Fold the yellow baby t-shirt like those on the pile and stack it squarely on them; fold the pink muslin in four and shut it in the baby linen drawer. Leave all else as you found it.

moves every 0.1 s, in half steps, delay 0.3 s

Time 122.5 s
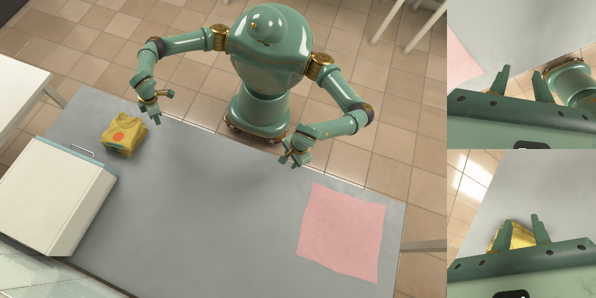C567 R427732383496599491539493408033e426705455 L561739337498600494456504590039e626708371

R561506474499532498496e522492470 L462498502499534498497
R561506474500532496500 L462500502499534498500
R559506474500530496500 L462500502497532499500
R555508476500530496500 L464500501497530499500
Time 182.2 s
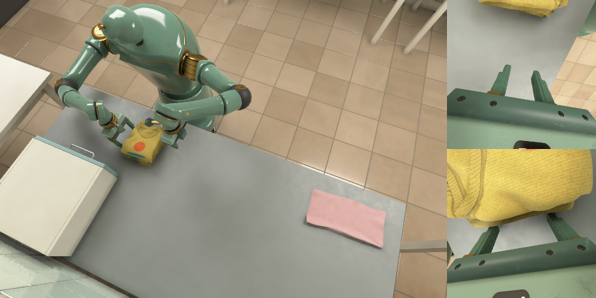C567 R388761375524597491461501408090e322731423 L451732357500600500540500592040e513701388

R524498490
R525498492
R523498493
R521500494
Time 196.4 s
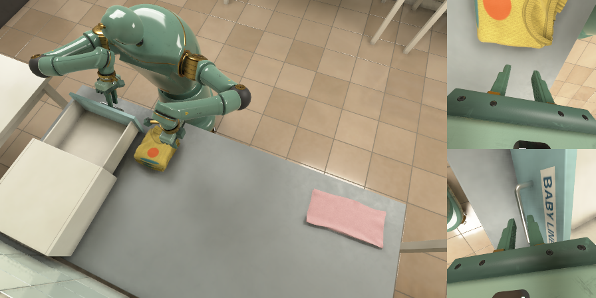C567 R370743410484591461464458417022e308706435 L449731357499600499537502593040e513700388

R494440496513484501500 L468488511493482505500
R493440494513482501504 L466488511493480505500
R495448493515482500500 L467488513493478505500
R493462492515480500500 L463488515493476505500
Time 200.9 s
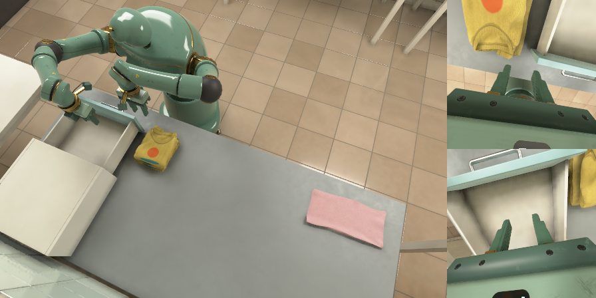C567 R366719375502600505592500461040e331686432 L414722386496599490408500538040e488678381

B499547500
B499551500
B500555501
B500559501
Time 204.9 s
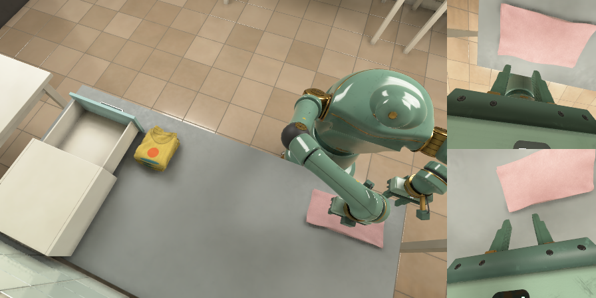C567 R593720282502600505593500462040e557686339 L641722294496599490407500537040e715678289

hold
hold
R506504500 L495504504
R512512497 L490512506
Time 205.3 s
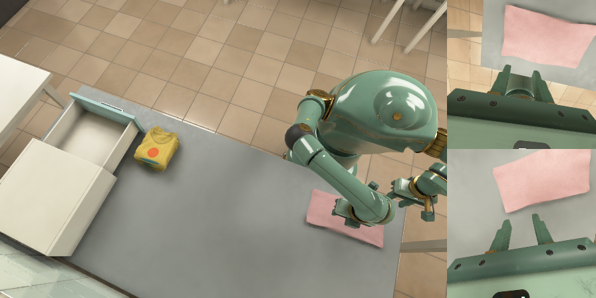C567 R595719281502600505593500462040e560686338 L643722293496599490407500537040e717678288

R517518495 L484518509
R519522494 L482520509
R521526494 L478522511
R523528493 L477528511
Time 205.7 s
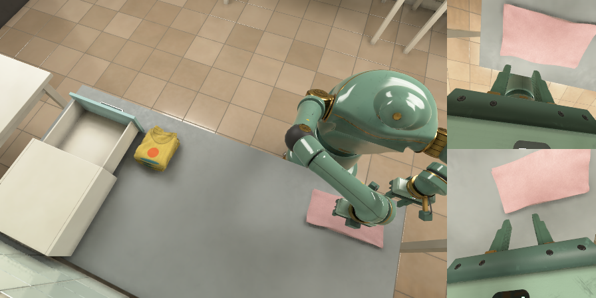C567 R596721281502600505593500462040e560686337 L641723293496599490407500537040e716678288

R523532493 L476532510
R525536492 L477534511
R525538492 L475536512
R525540492 L475538512
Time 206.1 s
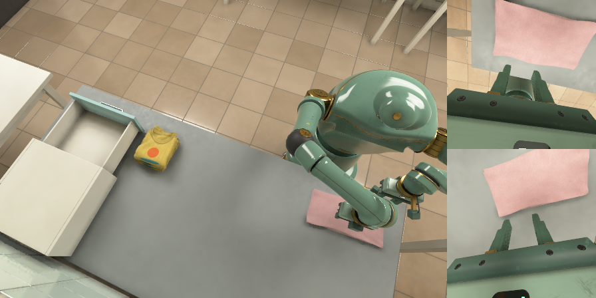C567 R600726279502600505593500462040e561690334 L637729295496599490407500537040e711680286

R523540493 L478540509
R519542494 L480540508
R517542495 L480540508
R517542495 L481540507
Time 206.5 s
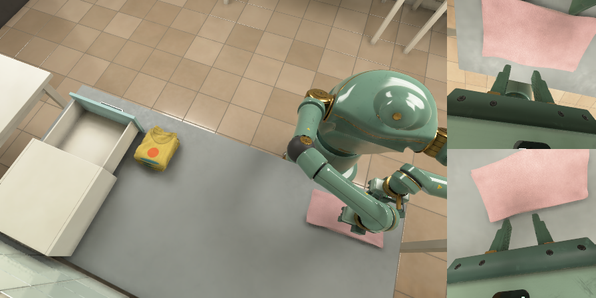C567 R605735277502600505593500462040e563695331 L631737297496599490407500537040e704683284

R516542496 L483542507
R514542499 L485540506
R513540499 L487538505e482528488
R511536500 L491536504
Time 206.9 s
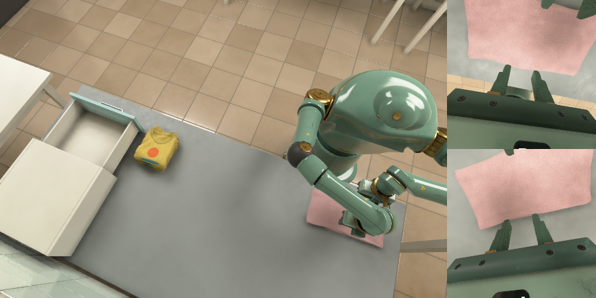C567 R609744275502600505593500462040e564701328 L627746299496599490407500537040e699687282

R509532501 L492534501
R507528502 L493528503
R507524502 L494524502
R504520500 L496520501
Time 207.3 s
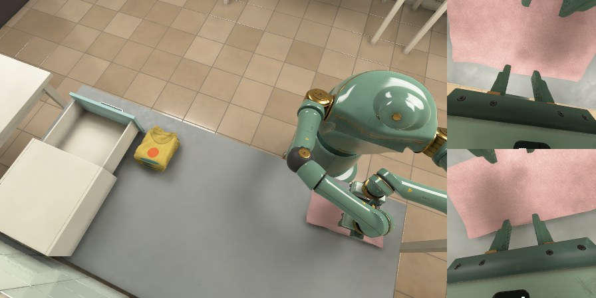C567 R612753275502600505593500462040e564706326 L624754299496599491407500537040e695692279

R503510501 L498510501
R501502502
hold
hold
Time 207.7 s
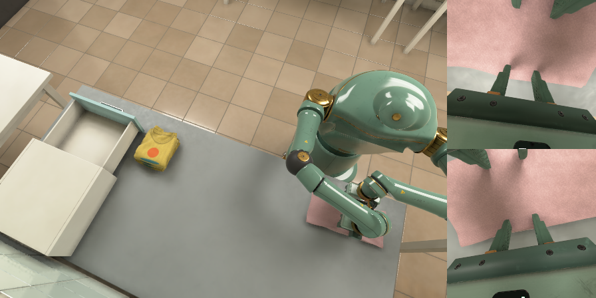C567 R613759275502600505593501462040e564710325 L623760299496599491407500537040e693695278

R500502500499500498500 L499500498499500498500
R500504500 L498500494
R499506498 L498502494
R500508500 L498504494
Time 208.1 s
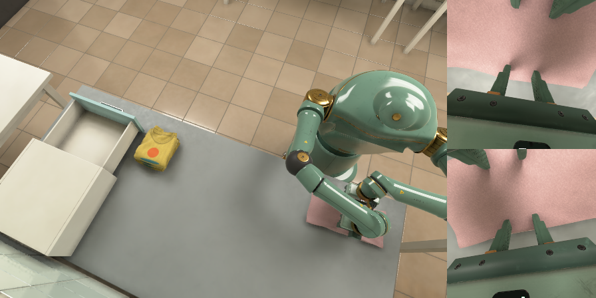C567 R613759275502600505593500462040e564710325 L623760299496599491407500537040e693696278

R500510500 L499506496
R498510501 L500508500
R500508500 L501510502
R501508502 L500508500
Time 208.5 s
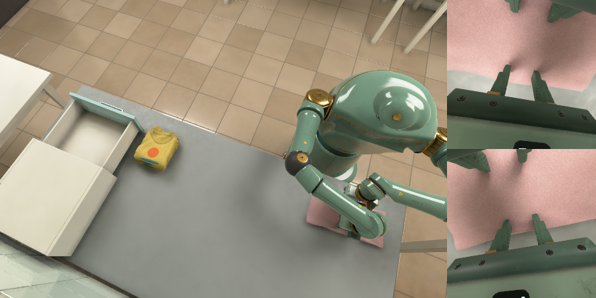C567 R613761274502600505593500462040e564711325 L622761298496599490407500537040e692696278

hold
hold
R500506500
hold
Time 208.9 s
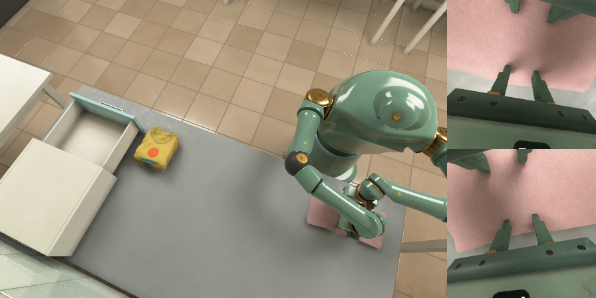C567 R613762274502600505593500462040e564712325 L622762298496599490407500537040e692697278

R500506500499500498494 L500506500499500498495
hold
hold
hold
R500506500502500499497 L502506499500500500496
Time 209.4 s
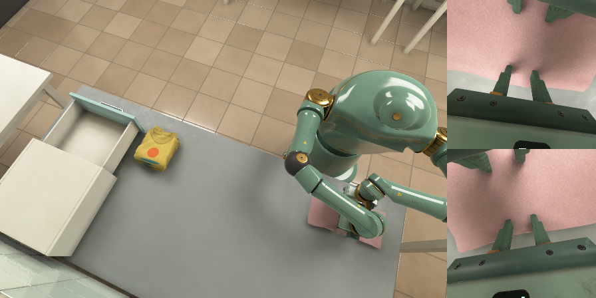C567 R613762274502600504593500462034e563712325 L622762298496599490407500538035e692697278

R500506500502500499497
hold
hold
R502506499499500498495 L500506500499500498495
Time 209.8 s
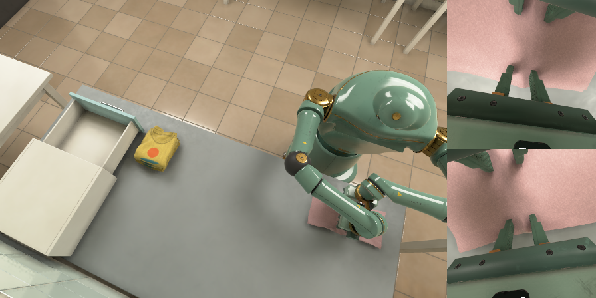C567 R613762274502600505593500462031e564712325 L622762298496599490407500538031e692697278

hold
R501506502500500500495 L502506499499500498495
hold
R502506499499500498496 L503506501500500500496
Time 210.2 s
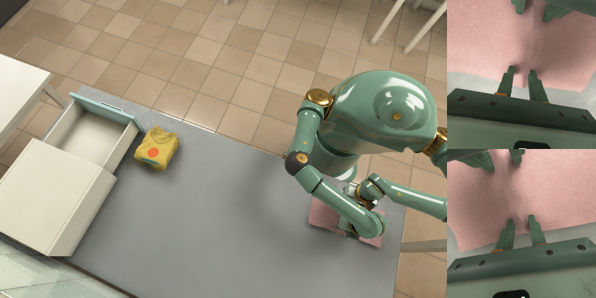C567 R613762274502600505593500462027e564712325 L622762298496599490407500538026e692697278

hold
R502506499502500499495 L502506499500500500494
hold
R500506500500500500496 L500506500499500498497
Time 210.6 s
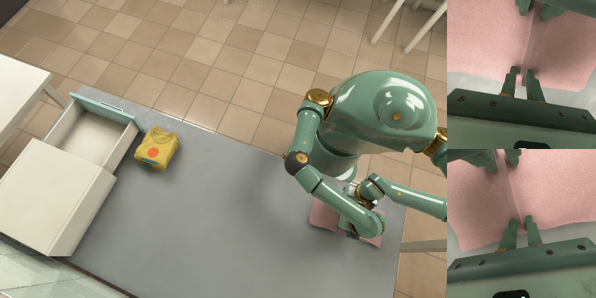C567 R613762274502600504593500462018e563712325 L622762298496599490407500537019e692697278

hold
R500506500499500498497 L500506500500500500497
hold
R500506500500500500504
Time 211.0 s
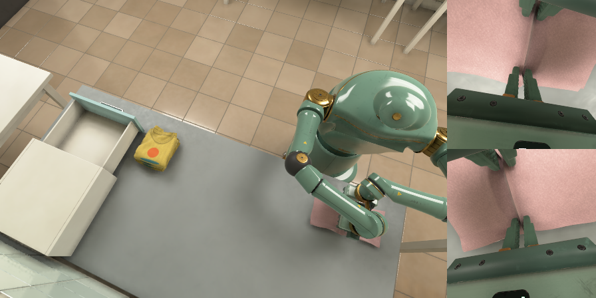C567 R613762274502600505593500462010e564712325 L622762298496599490407501538010e692697278

R500506500500500500495 L502508499502500499495
hold
hold
hold
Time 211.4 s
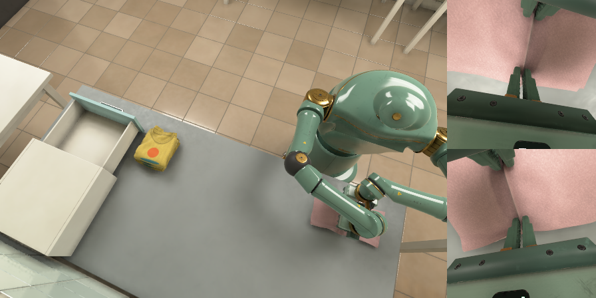C567 R613762274502600504593500462007e563712325 L622762298496599490407500538002e692697278

hold
hold
hold
hold
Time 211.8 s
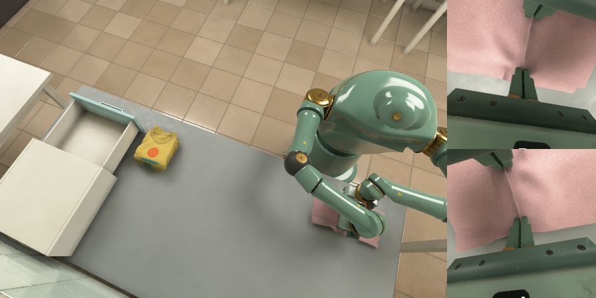C567 R613762275502600504593499462002e563712325 L622762298496599490407500537002e692697278

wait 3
L501506502499500498514
hold
hold
L500504500500500500508
hold
R500506500502500499500 L500506500500500500509
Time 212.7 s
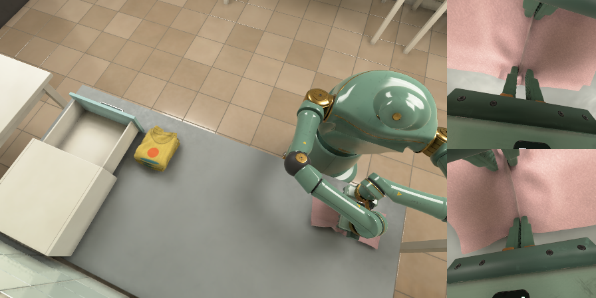C567 R613762274502600504593499462002e563712325 L622762298497599490407501537015e692697278

R500506500504500499500
R500504500506500498500 L500504500502500499508
R500504500506500498500
R500502500507500497500
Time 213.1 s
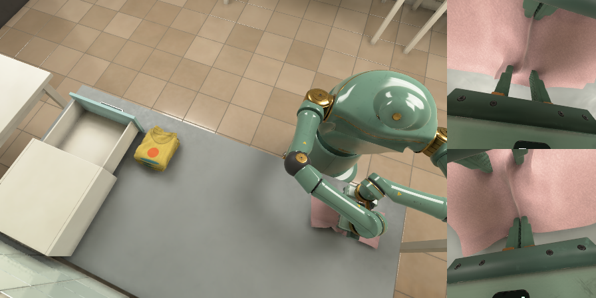C567 R613762274503600505593499462002e564712325 L622762298496599490407500538032e692697278

R500502500509500496500 L501504502
R500500500511500496500
R500500500511500496500 L501500502
R500500500511500496500 L501496502500500500505
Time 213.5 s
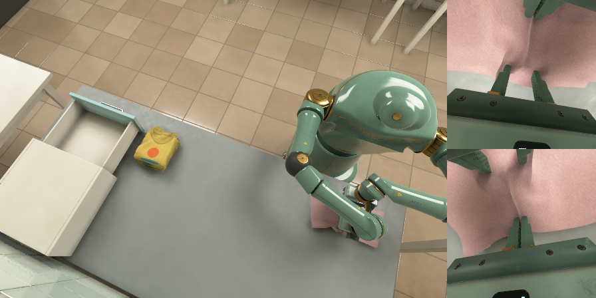C567 R613762274504600509593499462002e564712324 L622762298496599490407500537039e692697278

R500498500509500496500 L500490500502500499500
R501498502509500496500 L499486498504500499497
R501500502507500497500 L499490496504500499500
R501500502506500498500 L498498494506500498500
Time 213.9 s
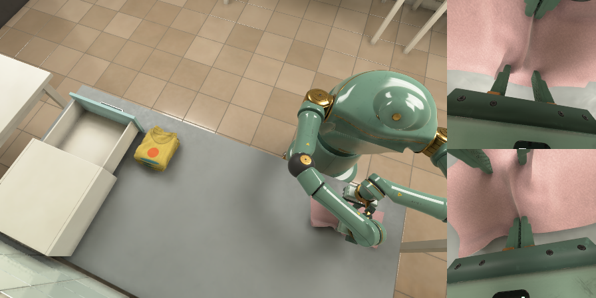C567 R613762274507598516593499462002e567712323 L622762298496599490407500537044e692697278

R501500502 L496500491506500498500
L495500487507500497500
L496500489507500497500
L497502493
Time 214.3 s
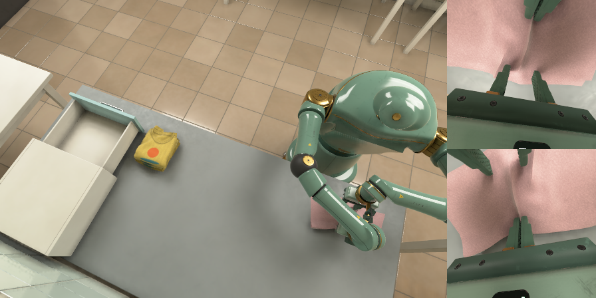C567 R613762274510597522593499462002e569712323 L622760297498600494407500537041e692697278

L499508496503500497500
L499512498
L500514500502500499500
L500512500
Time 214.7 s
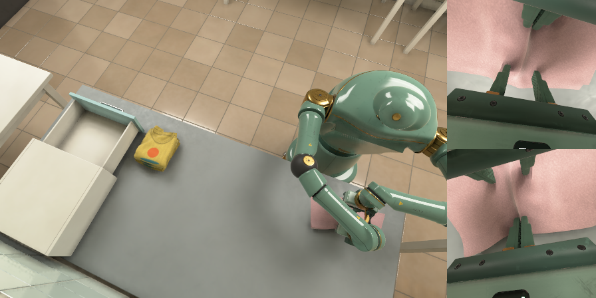C567 R613762274510597522593499462002e569712323 L621761295499600498407500537041e692698277

hold
hold
hold
hold
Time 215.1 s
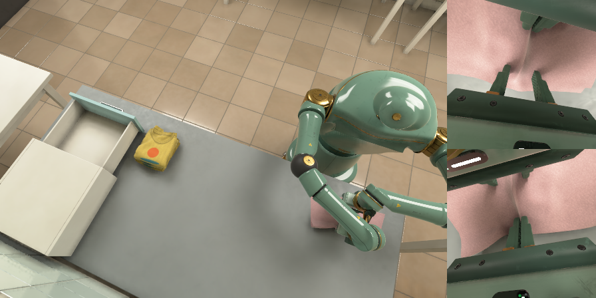C567 R613762275510597522593499462002e569712323 L620763294500600500407500538041e691700277

L501508502499500498495
hold
hold
hold
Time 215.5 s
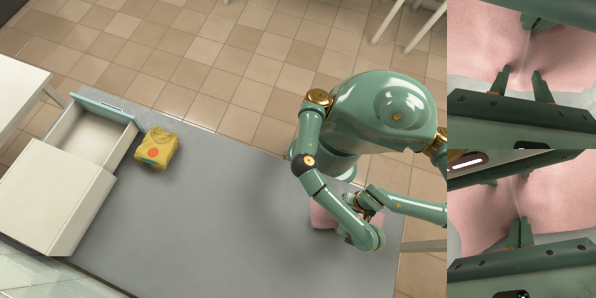C567 R613762275510597522593499462002e569712323 L620763294500600500407500538041e691700277

L502508499500500500496
hold
hold
hold
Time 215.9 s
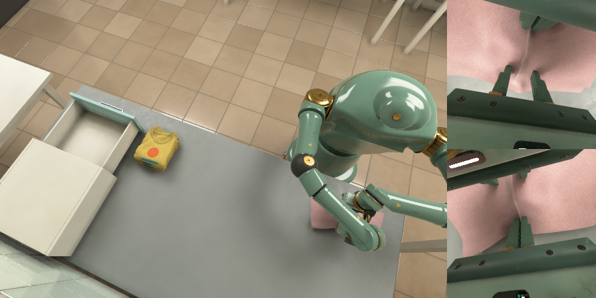C567 R613762274510597522593499462002e569712323 L620763294500600500407500538037e691700277

L502508499499500498496
hold
hold
hold
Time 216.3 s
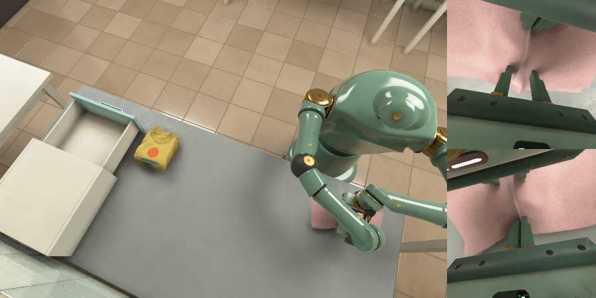C567 R613762275510597522593499462002e569712323 L620763294500600500407500538029e691700277

L501508502500500500496
hold
hold
hold
L503508501501500497496
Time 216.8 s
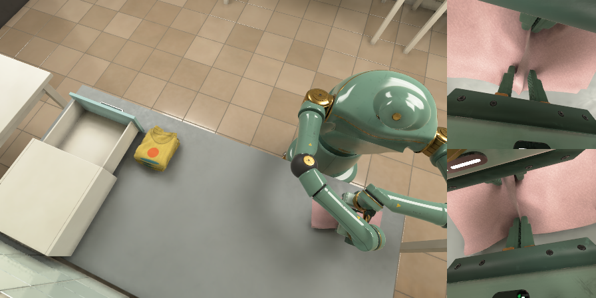C567 R613762275510597522593499462002e569712323 L620763294500600499407500538025e691700277

hold
hold
hold
L503508501500500500495
